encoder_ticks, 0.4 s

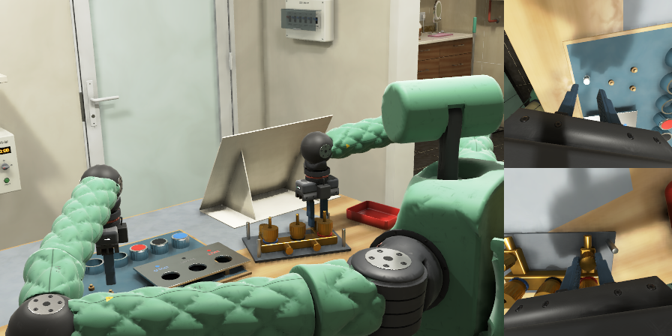R joints 122 72 -116 137 -81 86 93, 518 -323 50, 0 0 -100, -51 -86 0, 27. L joints 96 56 -85 113 96 -97 105, 709 270 88, 0 0 -100, 74 -68 0, 35. Torso joints 508. Camera -335 1214 737, 55 -79 -29, -83 -56 -3
3436,2868,727,3607,1131,3027,3105,27,3136,2682,1077,3330,3143,944,3242,35,508

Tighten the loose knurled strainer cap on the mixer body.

3434,2867,728,3607,1131,3027,3134,17,3136,2682,1077,3330,3143,944,3242,35,508
